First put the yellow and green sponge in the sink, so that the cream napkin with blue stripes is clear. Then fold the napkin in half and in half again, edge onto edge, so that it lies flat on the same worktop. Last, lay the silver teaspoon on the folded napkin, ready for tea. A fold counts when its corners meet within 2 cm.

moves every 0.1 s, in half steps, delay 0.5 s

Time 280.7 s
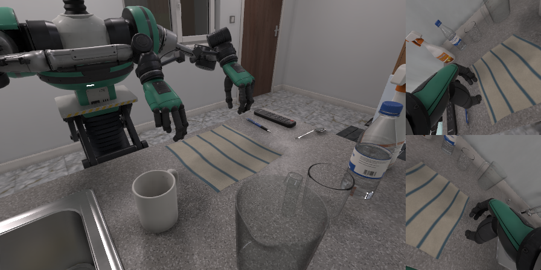C529 R482569382500600500561500421035t515522625i524572625m506572626r490540566l479539560e391520361 L525568416500600500439500579035t515478625i524428625m507428625r490460566l479461560e503547516

hold
R508516492501502498500 L508516490499500502500
R516536483502502496500 L517532479497500503500
R526554474503502497500 L526550470497500503500
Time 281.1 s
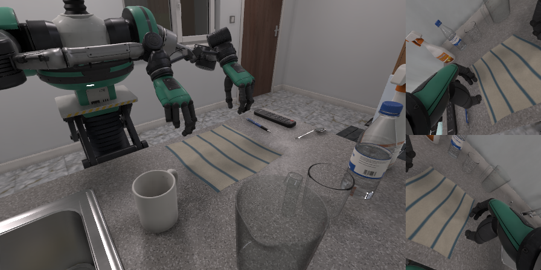C529 R485569385500600500562500421035t515522625i524572625m506572626r490540566l479539560e394520363 L525568416500600500439500579035t515478625i524428625m507428625r490460566l479461560e503547516

R530564469504500495500 L531560463497502503500
R526564474502500494500 L528562469496502505500
R519558482502502494500 L520556478497500503500
R510548491 L509548489
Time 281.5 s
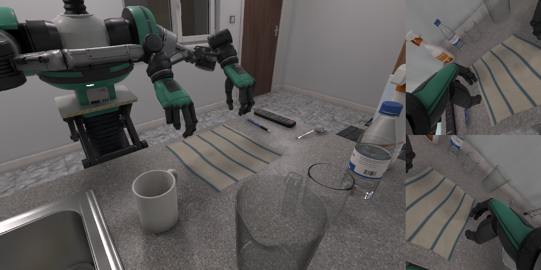C529 R486572383501600501561500421035t515522625i524572625m506572626r490540566l479539560e394522364 L526572414499600499439500579035t515478625i524428625m507428625r490460566l479461560e502549515

R504538495 L504538495
R501522498 L501522498
hold
hold
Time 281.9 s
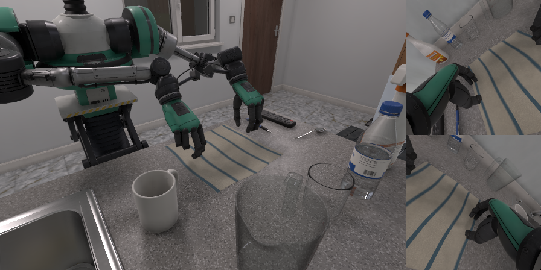C529 R492585378503600503560500420035t515522625i524572625m506572626r490540566l479539560e395528365 L531584408495600497440499580035t515478625i524428625m507428625r490460566l479461560e501555510

hold
R500506500m500501500 L502504501
L500506500
Rt500501500 L500508500
